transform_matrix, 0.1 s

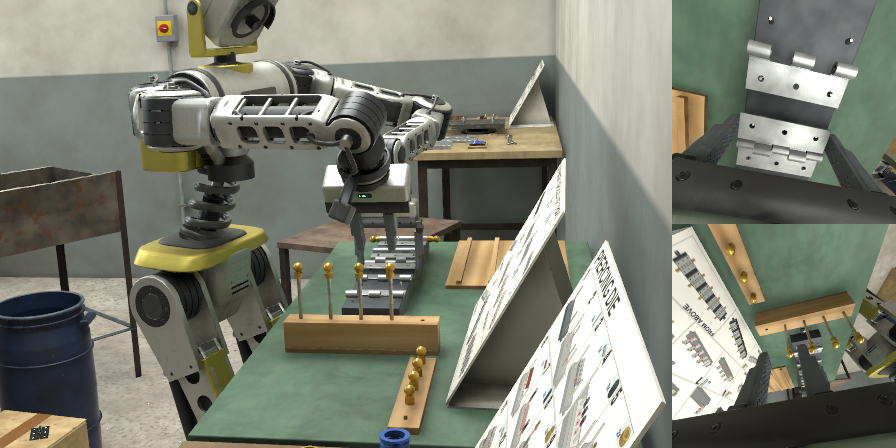R 511 -342 205, -16 50 -85, -96 -29 0, 33. L 329 78 48, 0 0 -100, -96 -29 0, 100. Base. Camera 1067 -1470 511, -47 86 -22, 88 47 -5
right matrix: 0.248 -0.956 -0.155 0.511 -0.812 -0.292 0.505 -0.342 -0.528 0.001 -0.849 0.205; gripper: 0.033
left matrix: 0.289 -0.957 -0.002 0.329 -0.957 -0.289 -0.003 0.078 0.002 0.002 -1.000 0.048; gripper: 0.100
base: 0.000 0.000 0.000

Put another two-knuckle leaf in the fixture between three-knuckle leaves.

right matrix: 0.249 -0.956 -0.154 0.511 -0.813 -0.293 0.504 -0.342 -0.527 0.000 -0.850 0.205
left matrix: 0.289 -0.957 -0.002 0.329 -0.957 -0.289 -0.001 0.078 0.001 0.002 -1.000 0.045; gripper: 0.091
